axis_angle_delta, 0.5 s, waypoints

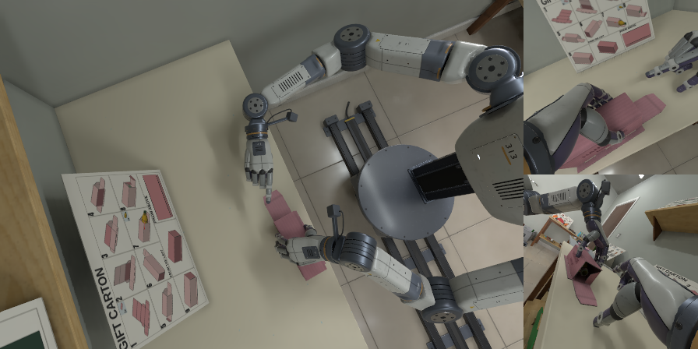R 632 -214 60, 22 66 -72, 23 68 70, 69, tips 15 -10 124, 15 105 124, 6 43 74, -9 40 65, -21 39 59. L 616 -63 64, -1 -34 -94, -100 5 0, 64, tips 16 -9 125, 21 -91 128, 4 -85 126, -12 -85 122, -28 -86 109. Camera 692 -109 989, -6 -15 -99, -92 40 0

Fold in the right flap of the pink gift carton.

right position: -1.6 0.0 -1.7; rotation: 0.42 -0.18 -0.89 5.7; gripper: 3.2; thumb: 0.0 2.8 0.1; index: 0.0 -2.3 0.2; middle: 0.0 0.0 0.0; ring: 0.0 0.0 0.1; little: 0.0 0.0 0.0
left position: -0.1 0.7 1.2; rotation: -0.78 -0.04 -0.63 7.2; gripper: 4.8; thumb: -0.3 -1.3 -0.1; middle: 0.1 1.4 -0.2; ring: 0.0 0.0 0.0; little: 0.0 0.0 0.0
